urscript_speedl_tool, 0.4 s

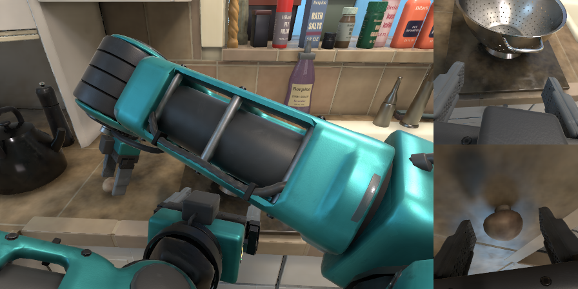R -255 377 438, -33 91 -26, 62 0 -79, 74. L 3 257 244, 23 41 88, 97 0 -25, 94. Head -42 32. Camera 1326, 0 53 85, 100 0 0

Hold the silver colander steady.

speedl(in_tool([0.001, 0.000, 0.027, 0.00, 0.00, 0.00]), a=5) # right
rq_move(53) # right
speedl(in_tool([0.000, 0.000, 0.000, 0.00, 0.00, 0.00]), a=5) # left
rq_move(0) # left
set_head([0.00, 0.00])
